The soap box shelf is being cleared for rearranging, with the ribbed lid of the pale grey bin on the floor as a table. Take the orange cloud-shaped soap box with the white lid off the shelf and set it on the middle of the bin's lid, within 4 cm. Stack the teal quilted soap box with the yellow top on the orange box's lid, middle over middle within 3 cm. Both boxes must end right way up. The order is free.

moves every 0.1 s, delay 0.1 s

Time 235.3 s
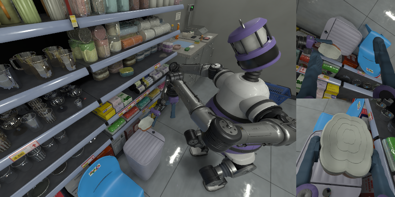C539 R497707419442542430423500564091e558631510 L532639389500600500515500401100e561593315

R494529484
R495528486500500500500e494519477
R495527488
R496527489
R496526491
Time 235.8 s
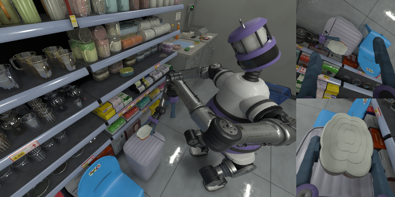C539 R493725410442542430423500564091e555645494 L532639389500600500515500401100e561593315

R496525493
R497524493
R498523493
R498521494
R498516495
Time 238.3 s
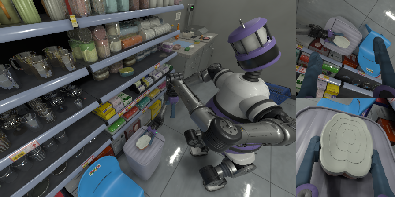C539 R491748405442542430423500564091e557659475 L532639389500600500515500401100e561593315

R500503499
R500504499
R500500500
hold
hold
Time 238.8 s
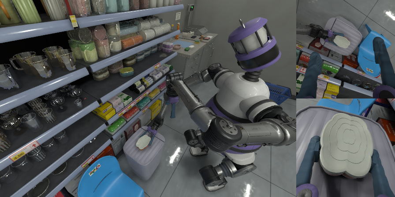C539 R491749405442542430423500564091e557660475 L532639389500600500515500401100e561593315

hold
hold
hold
R500500500500500500514
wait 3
R501500501
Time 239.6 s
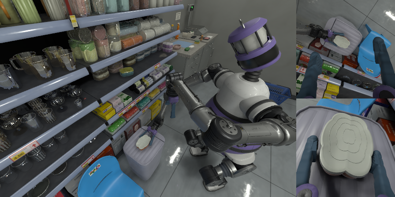C539 R491749405442542430423500564100e557660475 L532639389500600500515500401100e561593315

R504498505
R508495510
R510492513
R511491514
R511489513
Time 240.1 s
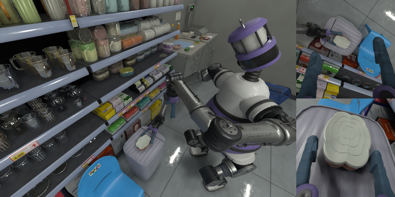C539 R495746409442542430423500564100e558657484 L532639389500600500515500401100e561593315

R511488513
R511488512
R510488511
R507488509
R505490506
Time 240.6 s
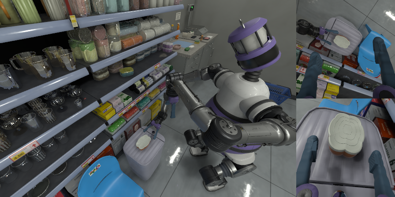C539 R500740415442542430423500564100e559653494 L532639389500600500515500401100e561593315

hold
hold
R500500500
hold
hold
Re506505504
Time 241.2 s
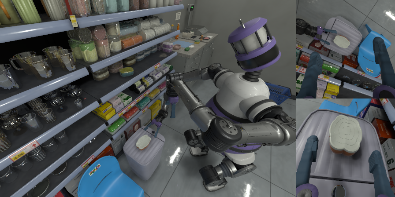C539 R502738417442542430423500564100e560651497 L532639389500600500515500401100e561593315

Re513511508
Re515513509
Re515513507
Re515512505
Re514511504
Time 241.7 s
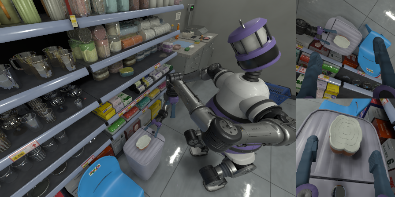C539 R502738417442542430423500564100e566656500 L532639389500600500515500401100e561593315

Re513511504
R500496501e513509507
R501487503e512503511
R501480506e510496515
R500476508e510493517
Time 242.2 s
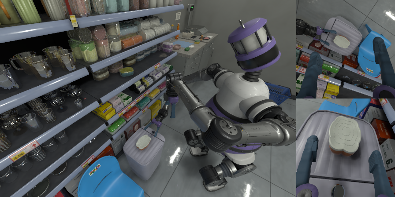C539 R502735417442542430423500564100e573661504 L532639389500600500515500401100e561593315

R500475508
R502474509
R502472510
R503470511e524503516
R503468512e528506514
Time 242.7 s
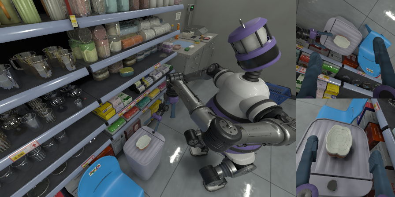C539 R502721423442542430423500564100e580658513 L532639389500600500515500401100e561593315

R503467514e523501514
R502466514
R502467514
R503466515
R503465517
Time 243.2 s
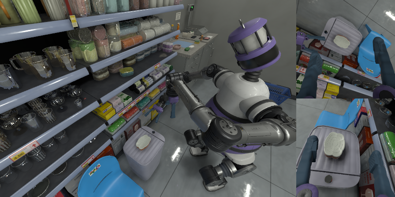C539 R503703430442542430423500564100e591657522 L532639389500600500515500401100e561593315

R503464518
R503464519
R504464521
R504465522
R504464522
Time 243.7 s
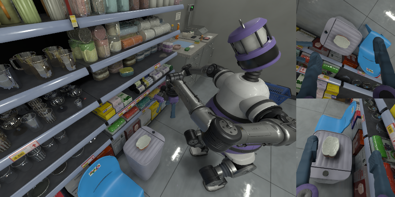C539 R505684441442542430423500564100e595641532 L532639389500600500515500401100e561593315

R504462522
R506462523
R508462526
R509463527500500500500
R508466526
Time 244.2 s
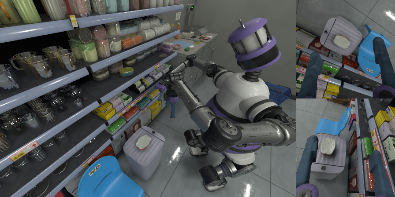C539 R509663455442542430423500564100e602620540 L532639389500600500515500401100e561594315

R507469526500501500500e518458502
R508467530
R510464534499502501500
R508465534499502500500
R505467531499502500500
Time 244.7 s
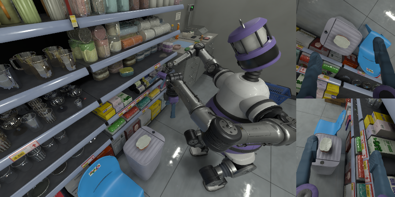C539 R514642473440542432425499566100e618594541 L532639389500600500515500401100e561593315

R501472528499503500500
R497476525499503500500
R491481521499504500500
R485486518500505501500
R477490519500507501500
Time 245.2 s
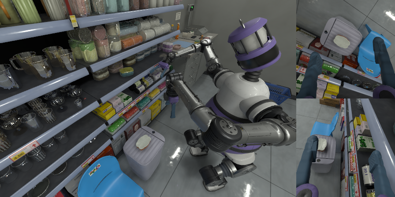C539 R513629486436541435429501570100e624589540 L532639389500600500515500401100e561593315

R470492523499510501500
R466494524499512501500
R466495522500512501500
R467497519500510501500
R469499516500509500500
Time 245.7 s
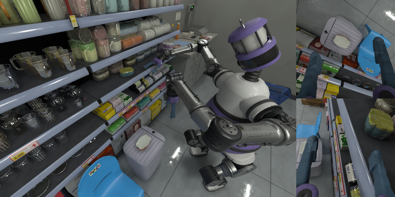C539 R495625499424539448443500583100e614591540 L532639389500600500515500401100e561593315

R470500512500508500500
R471500508500506500500
R472500505500505501500
R474500504500505501500
R476501502500504500500
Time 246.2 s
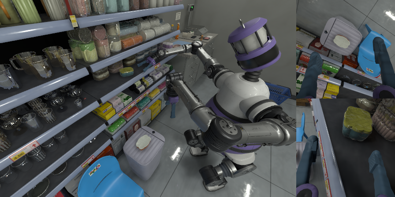C539 R481625504419539457453500588100e604593539 L532639389500600500515500401100e561593315

R477501500500503500500
R485501499
hold
R500499499
hold
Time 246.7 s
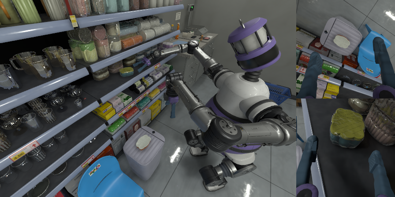C539 R472625504417539460457500590100e596591537 L532639389500600500515500401100e561593315

hold
R497501499
R493502497
R490503496
R489503496500500499500
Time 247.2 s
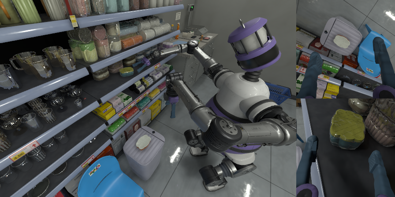C539 R470625503417539460457500590100e594590536 L532639389500600500515500401100e561593315

R488503494
R487503493
R486503493501500500500
R486503494501500499500
R486504493
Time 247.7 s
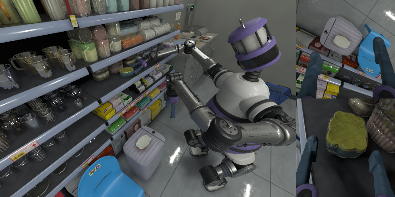C539 R463627500418540460457500590100e587589532 L532639389500600500515500401100e561593315

R486504494
R486503495
R487502495501500499500
R489501495
R492501496
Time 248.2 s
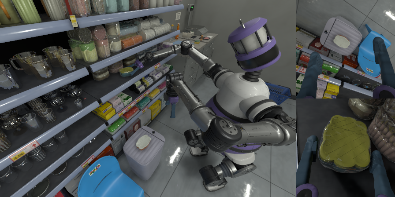C539 R456629497418542460456500590100e579589528 L532639389500600500515500401100e561593315

R495501498
hold
hold
hold
R500500500500500500470
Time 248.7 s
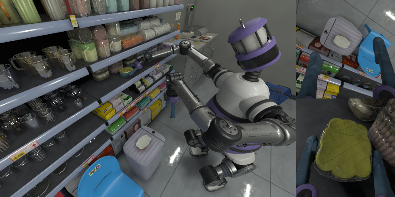C539 R453629496418542461457500590100e576589526 L532639389500600500515500401100e561593315

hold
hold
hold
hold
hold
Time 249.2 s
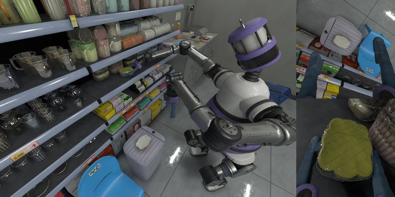C539 R453629496418542461457500590088e576589526 L532639389500600500515500401100e561593315

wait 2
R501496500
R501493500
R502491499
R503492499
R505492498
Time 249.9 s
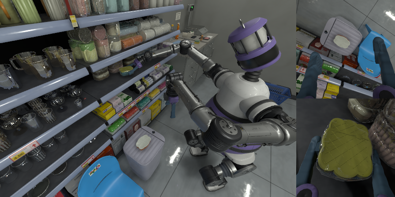C539 R454627496418543461457500590088e577587526 L532639389500600500515500401100e561593315

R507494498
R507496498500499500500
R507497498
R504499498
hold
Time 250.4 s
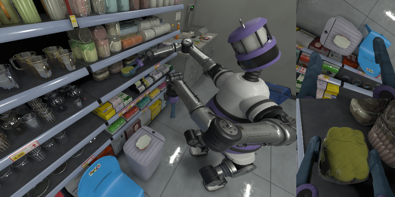C539 R457624494419542460456500590091e580585527 L532639389500600500515500401100e561593315

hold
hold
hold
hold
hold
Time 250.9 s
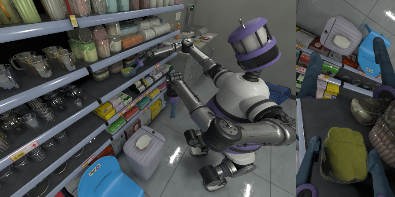C539 R457624494419542460456500590085e580585527 L532639389500600500515500401100e561593315

R500500501500498500516
R500500503500497500500
R500501503500496500500
R500501502500496500500
R500502501500497500500
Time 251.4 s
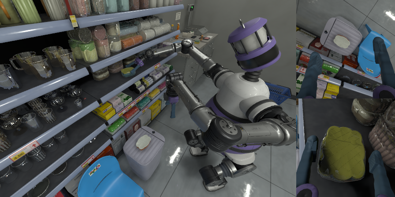C539 R457624495421542457452500588100e580587528 L532639389500600500515500401100e561593315

R499502500
R500504500500499500500
R500506500
R500508500
R500508500
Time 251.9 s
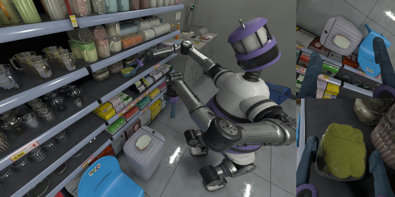C539 R457626495422543454449500586100e579589528 L532639389500600500515500401100e561593315

R501508500
R501507501
R500504501
hold
hold
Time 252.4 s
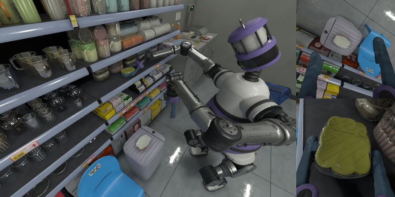C539 R457630496422543454449500586100e579591528 L532639389500600500515500401100e561593315

R500500500500500500465
hold
hold
hold
hold
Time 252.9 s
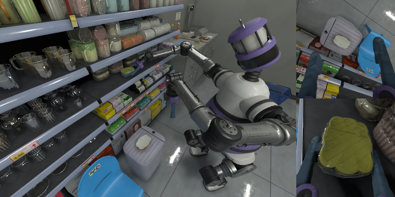C539 R457630496422543454449500586087e579591528 L532639389500600500515500401100e561593315

hold
R500497500
R500494499
R501491499
R502491499
R504492498
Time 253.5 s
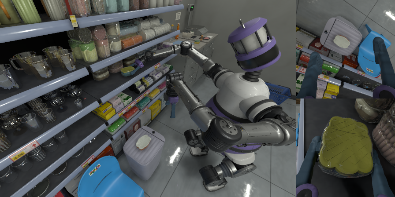C539 R457627495422542454449500586086e579590528 L532639389500600500515500401100e561593315

R506493497
R508495497
R507496498
R504498499
hold
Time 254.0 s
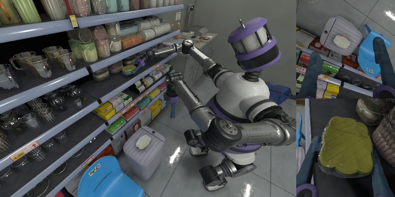C539 R461624494422542454449500586086e582587529 L532639389500600500515500401100e561593315

hold
hold
R509500498500499500500
R517500497500498500500
R521499497
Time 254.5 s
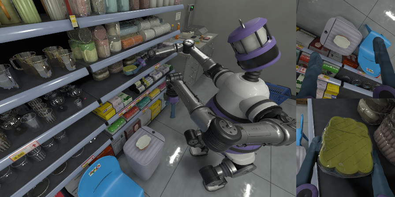C539 R465624493422542453448500586086e586588531 L532639389500600500515500401100e561593315

R523499496500498500500
R524500495500497500500
R525500494500497500500
R526500492500497499500
R528499490500496499500
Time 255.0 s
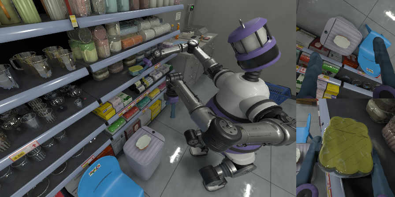C539 R478624490425542450445500583086e597589537 L532639389500600500515500401100e561593315

R529499490500496500500
R530500489500496500500e523506507
R531501486500495500500e522501505
R532502484500494499500
R534506482500494499500
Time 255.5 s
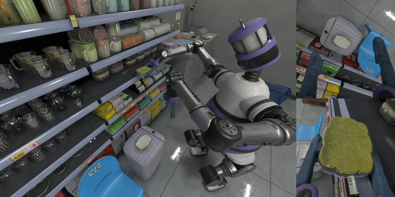C539 R495624483429542444438500578086e609591540 L532638389500600500515500401100e561593315

R535511481500493500500
R530513482500494500500
R523515484500495499500
R516520484500495499500
R510524483500496500500
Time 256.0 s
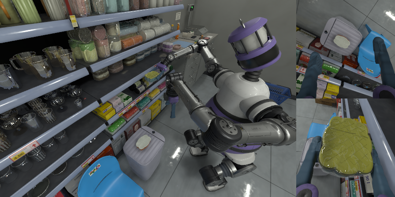C539 R509630475435543437431500572086e617590540 L532639388500600500515500401100e561593315

R504528480500497500500
R499531477500498500500
R497530476500498500500
R496528478500498500500
R496527478500498500500e483537500
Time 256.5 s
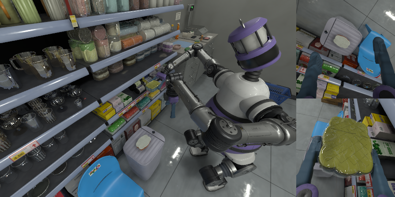C539 R509648461438542434427500568086e607601541 L532639389500600500515500401100e561593315

R496525480e490555499 Le500501500
R495523483e496564496
R494523484500500500500e495559491
R493527479500499500500e490553486
R493532474
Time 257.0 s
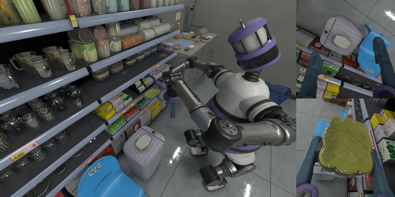C539 R507660452440542432426501567086e604627539 L532638389500600500515500401100e561593315

R494533472500499500500
R494531473
R494531473501499500500
R493531472
R492530473500499500500
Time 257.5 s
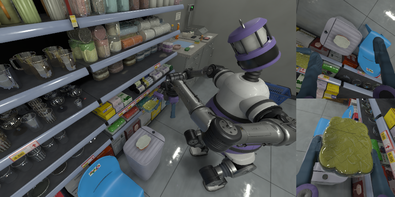C539 R503678437441543431424500565086e597651528 L532639389500600500515500401100e561594315

R491529474
R491530475
R492529476
R492528477
R492528477
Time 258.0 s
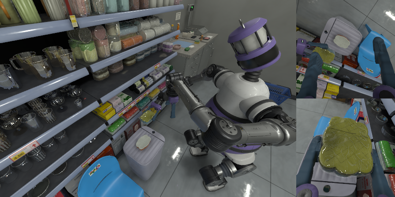C539 R498694422442542431424500565086e592667514 L532639389500600500515500401100e561594315

R492528479500499500500
R494528481
R494528483
R494527485
R495526488
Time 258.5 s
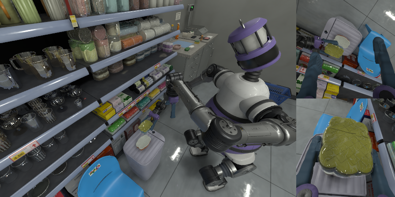C539 R494711411442542430423500564086e587674500 L532639389500600500515500401100e561594315

R496526489e492503487
R497525490e491501488
R497524492e490499489
R496522493e489498490
R496521493e491500489
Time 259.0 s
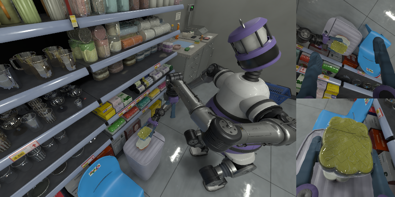C539 R492723406442542430423500564086e583675494 L532638389500600500515500401100e561593315

R497520494e497505486
R498518496
R499512497
hold
hold
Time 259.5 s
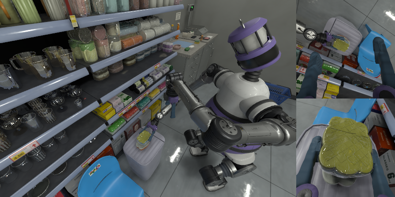C539 R491732403442542430423501564086e582678487 L532639389500600500515500401100e561593315

hold
R500500500
R500502499
R499504498
R499505498
R498505499
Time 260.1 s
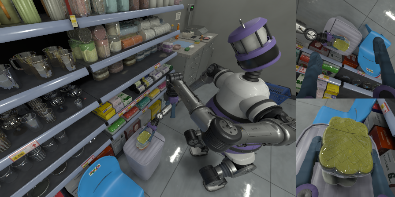C539 R491733403442542430423501564086e582679485 L532639389500600500515500401100e561593315

R499505499
R499505499
R500505500
R500503500
R500503500
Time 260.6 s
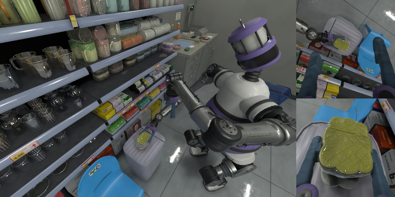C539 R490736402442542430423501564086e584681481 L532639389500600500515500401100e561593315

R500503500
R500503500
R500503500
R500502500
R500502500
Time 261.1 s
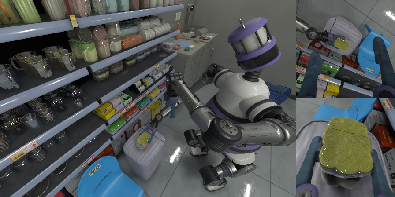C539 R490737402442543430423500564086e584681480 L532639389500600500515500401100e561593315

R500503500
R500503500
R500503501
R500504501
R500500500
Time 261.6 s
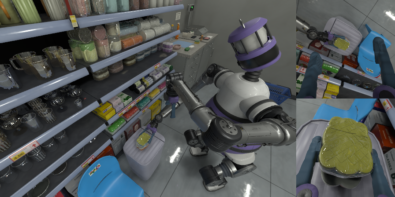C539 R490738402442542430423500564086e585682478 L532638389500600500515500401100e561593315

hold
hold
hold
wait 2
R500500501500500500514
hold
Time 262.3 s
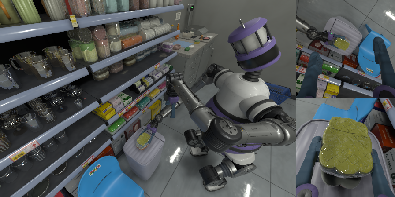C539 R490738402442542430423500564086e585682479 L532639389500600500515500401100e561593315

hold
hold
hold
hold
R502500502
R505498506
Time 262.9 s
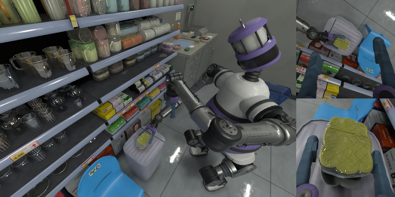C539 R490738402442542430423500564100e585682479 L532639389500600500515500401100e561593315

R508497510
R510495512
R511494513
R511491514
R512489514
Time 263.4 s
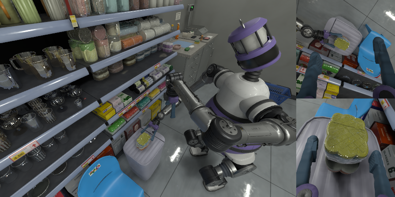C539 R495736409442542430423500564100e588681487 L532639389500600500515500401100e561593315

R512489514
R512488514
R512486514
R513484514500500500500e500482528
R513482513e504485525
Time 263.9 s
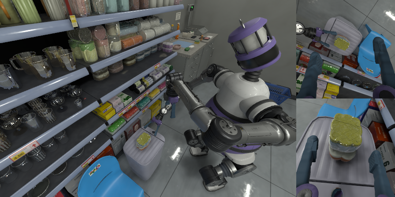C539 R503728418442543431423500564100e590672505 L532639389500600500515500401100e561594315

R512481512e511492518
R511482510e516496514
R510483509
R508483509
R506484507
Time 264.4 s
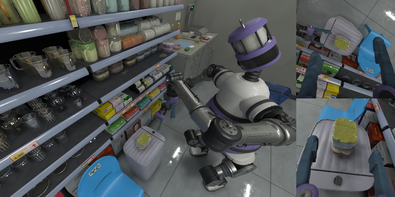C539 R508719423442543431423500564100e596670512 L532639389500600500515500401100e561594315

R505486506
R503490504
hold
R500499500
hold
